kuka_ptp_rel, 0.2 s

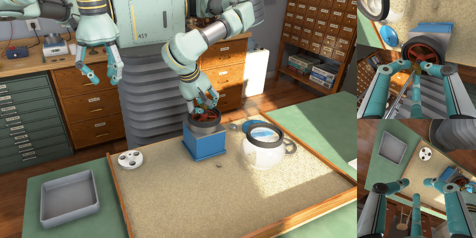R joints 111 40 -90 95 -119 128 98, 498 -223 1137, 0 0 -100, -5 100 0, 36, tips 0 -26 147, 22 13 147, -22 13 147. L joints 97 5 -106 81 -120 130 -32, 457 61 968, -25 40 -88, 46 -75 -47, 23, tips 0 17 146, 18 -11 147, -17 -10 146. Torso joints 380. Base. Camera 1120 -246 1393, -80 26 -55, 33 94 -3

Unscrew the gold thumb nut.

R: PTP_REL {A1 0.16, A2 -0.04, A3 -0.04, A4 -0.11, A5 0.04, A6 0.12, A7 -0.12}
R: GRIP(36.0)
L: PTP_REL {A1 -2.68, A2 2.68, A3 4.19, A4 -3.41, A5 1.33, A6 1.74, A7 12.19}
L: GRIP(7.8)
SET_torso({t1 -1.2})
